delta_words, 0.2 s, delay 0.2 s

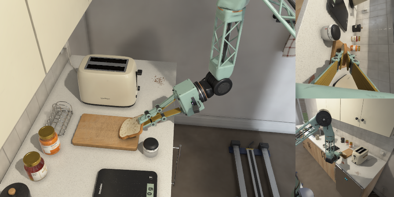R 4 838 804, -88 39 -29, -42 -91 5, 11. Camera 925, 1 66 75, 100 -2 0

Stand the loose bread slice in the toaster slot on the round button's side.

R left 17 up 79 away 14 tipaway 4 cw 9 tipright 7 close 1
